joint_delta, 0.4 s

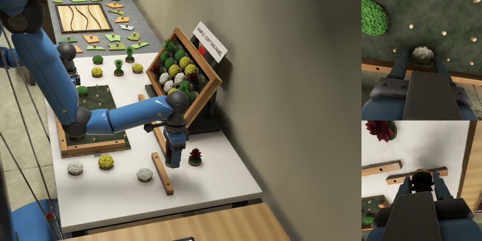R joints 13 14 96 0 -111 -13, 504 -315 90, 0 0 -100, 0 -100 0, 52. L joints -10 -36 134 0 -98 10, 217 192 47, 0 0 -100, 0 -100 0, 61. Torso joints 735. Base. Camera 99 -1417 1027, 30 78 -55, 95 -31 8

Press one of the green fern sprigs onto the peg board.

R391407626502482610488 L683592542500381317516 B500500500
